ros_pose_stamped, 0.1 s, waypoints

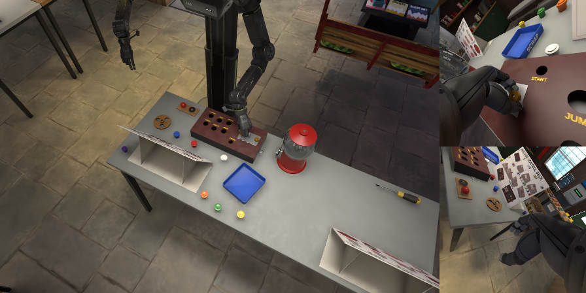R 397 -299 1012, 0 0 -100, 76 65 0, 50, tips 13 8 104, 20 71 106, 5 71 105, -8 34 56, -18 33 50. L 442 418 876, 1 1 -100, -62 -78 -2, 23, tips 13 -20 104, 20 -54 105, 5 -56 105, -9 -34 55, -18 -32 50. Base. Camera 1253 720 2090, -47 -25 -84, -47 88 0
right_pose: {position: {x: 0.3972, y: -0.2989, z: 1.0122}, orientation: {x: -0.421, y: -0.907, z: 0.000, w: 0.002}}
right_gripper: {position: 0.0496}
right_thumb: {thumb_x: 0.0126, thumb_y: 0.0083, thumb_z: 0.1041}
right_index: {index_x: 0.0199, index_y: 0.0705, index_z: 0.1056}
right_middle: {middle_x: 0.0052, middle_y: 0.0705, middle_z: 0.1051}
right_ring: {ring_x: -0.0080, ring_y: 0.0340, ring_z: 0.0556}
right_little: {little_x: -0.0180, little_y: 0.0329, little_z: 0.0500}
left_pose: {position: {x: 0.4415, y: 0.4181, z: 0.8758}, orientation: {x: -0.944, y: 0.329, z: -0.005, w: 0.009}}
left_gripper: {position: 0.0230}
left_thumb: {thumb_x: 0.0132, thumb_y: -0.0197, thumb_z: 0.1044}
left_index: {index_x: 0.0197, index_y: -0.0545, index_z: 0.1053}
left_middle: {middle_x: 0.0053, middle_y: -0.0560, middle_z: 0.1050}
left_ring: {ring_x: -0.0087, ring_y: -0.0339, ring_z: 0.0554}
left_little: {little_x: -0.0177, little_y: -0.0325, little_z: 0.0498}
base: {forward: 0.0000, left: 0.0000, turn_left: 0.000}

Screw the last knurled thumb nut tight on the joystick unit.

right_pose: {position: {x: 0.3964, y: -0.2981, z: 1.0125}, orientation: {x: -0.421, y: -0.907, z: 0.000, w: 0.002}}
right_gripper: {position: 0.0503}
right_thumb: {thumb_x: 0.0126, thumb_y: 0.0074, thumb_z: 0.1049}
right_index: {index_x: 0.0198, index_y: 0.0707, index_z: 0.1056}
right_middle: {middle_x: 0.0054, middle_y: 0.0704, middle_z: 0.1058}
right_ring: {ring_x: -0.0080, ring_y: 0.0340, ring_z: 0.0557}
right_little: {little_x: -0.0178, little_y: 0.0329, little_z: 0.0501}
left_pose: {position: {x: 0.4398, y: 0.4172, z: 0.8738}, orientation: {x: -0.759, y: 0.651, z: -0.005, w: 0.009}}
left_gripper: {position: 0.0058}
left_thumb: {thumb_x: 0.0140, thumb_y: -0.0339, thumb_z: 0.1015}
left_index: {index_x: 0.0187, index_y: -0.0482, index_z: 0.1033}
left_middle: {middle_x: 0.0053, middle_y: -0.0504, middle_z: 0.1033}
left_ring: {ring_x: -0.0087, ring_y: -0.0340, ring_z: 0.0536}
left_little: {little_x: -0.0176, little_y: -0.0325, little_z: 0.0480}
base: {forward: -0.0001, left: 0.0000, turn_left: 0.000}
